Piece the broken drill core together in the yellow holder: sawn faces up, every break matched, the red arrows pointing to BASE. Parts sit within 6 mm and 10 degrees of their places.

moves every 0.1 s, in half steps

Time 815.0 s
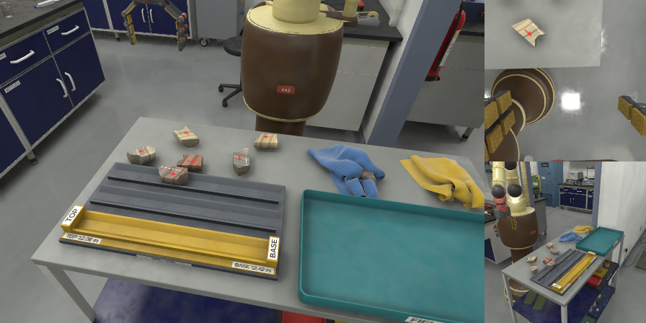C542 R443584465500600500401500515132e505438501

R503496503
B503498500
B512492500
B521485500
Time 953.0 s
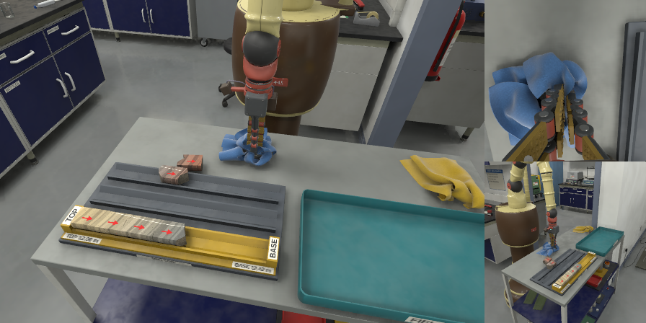C542 R513632413500600500483500402002e519461437

R523502469500500500500
R523500469
R521500471
R520502472
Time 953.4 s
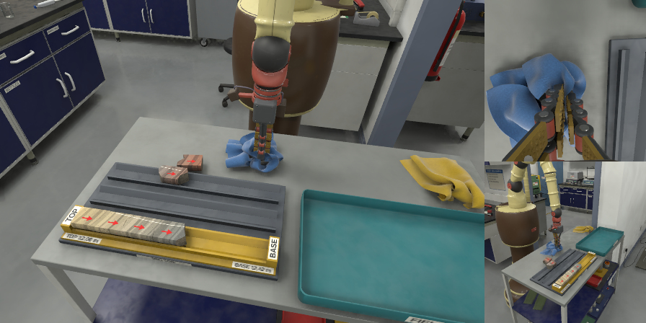C542 R518632406500600500482500402002e523462434

R516502477
R509502486
hold
hold
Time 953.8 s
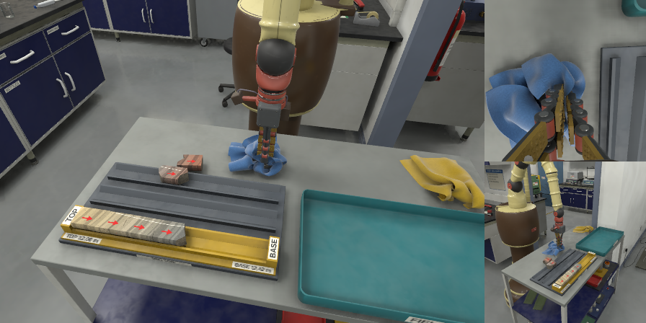C542 R519632403500600500482500402002e525463433

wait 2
R500502503
hold
R500500503494500501500
R499498504487500503500
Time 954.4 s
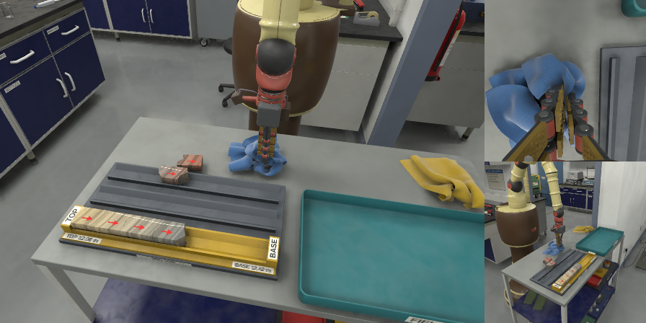C542 R519632403500600499482499402002e525462433

R499494504477500502500
R499492504471500504500
R499492507465500505500
R501494506464500506500
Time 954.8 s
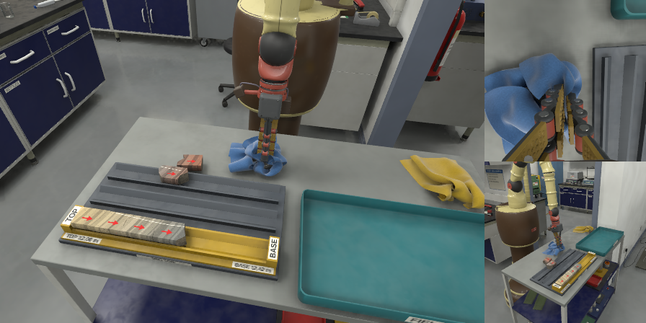C542 R519631403497599483482483403002e525460437

R500496503461500507500
R500496503462500508500
R500498503464500506500
R500498503464500506500
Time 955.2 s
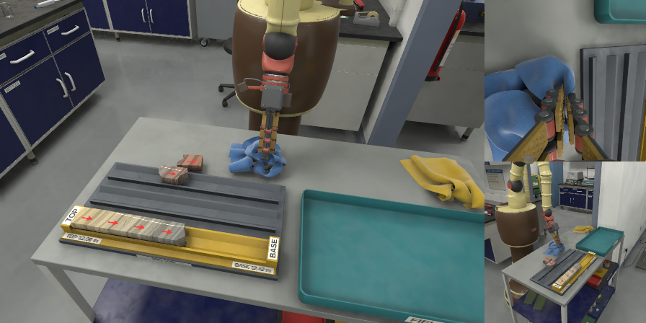C542 R520631404492591458484458411002e526464438

R499500502461500507500
R499500502461500507500
R499500502461500507500
R500502503461500507500
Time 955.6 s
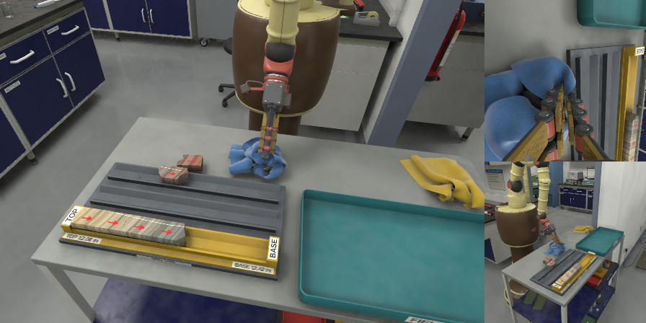C542 R520631404488574434487433427002e526476437

R500502500461500507500
R498502499462500508500
R498502499464500506500
R500502500467500506500
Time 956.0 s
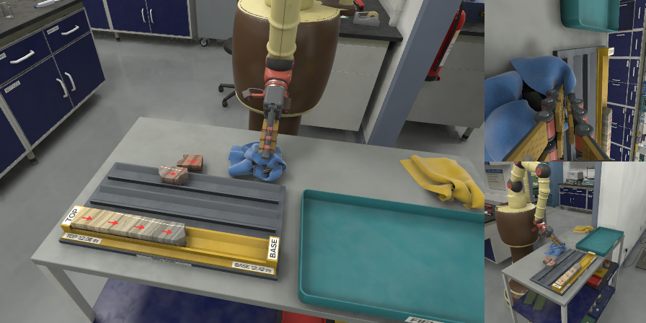C542 R520631403485553417490415447002e526493435

R499502502473500504500
R499502502482500503500
R499502502490500502500
hold
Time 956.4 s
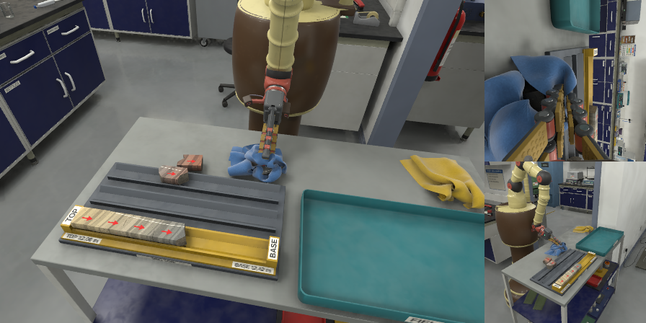C542 R520631403484541410493409460002e526503435

hold
hold
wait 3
R498502496
R496502492
